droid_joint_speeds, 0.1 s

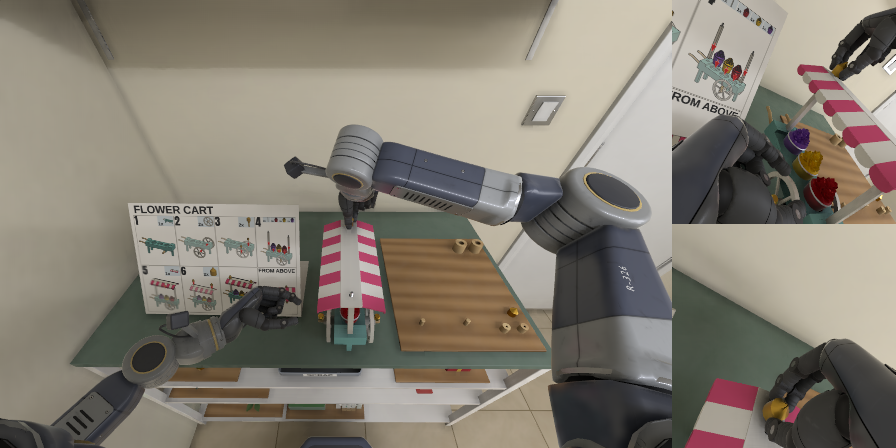R joints 17 101 -80 90 64 -95 81, 531 -32 255, 0 0 -100, 98 -19 0, 12, tips 15 33 124, 23 61 125, 6 58 125, -10 43 56, -22 42 51. L joints 107 55 -122 122 114 -27 7, 363 90 150, -2 -97 -26, -100 2 0, 14, tips 15 -26 124, 15 -68 126, 7 -44 74, -10 -40 66, -22 -40 59. Torso joints 538. Base. Head 0 41. Camera 117 1 608, 75 0 -66, 0 -100 0

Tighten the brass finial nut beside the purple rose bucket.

[0.00, 0.00, 0.00, 0.00, 0.00, 0.00, 0.00, 0.86, -0.006, -0.028, 0.006, 0.001, 0.021, 0.005, 0.000, 0.016, 0.005, 0.000, 0.000, 0.000, 0.000, 0.000, 0.000, 0.00, 0.00, 0.00, 0.00, 0.00, 0.00, 0.00, 0.85, 0.000, 0.000, 0.000, 0.000, 0.000, 0.000, 0.000, 0.000, 0.000, 0.000, 0.000, 0.000, 0.000, 0.000, 0.000, 0.000, 0.000, 0.000, 0.00, 0.00, 0.00]
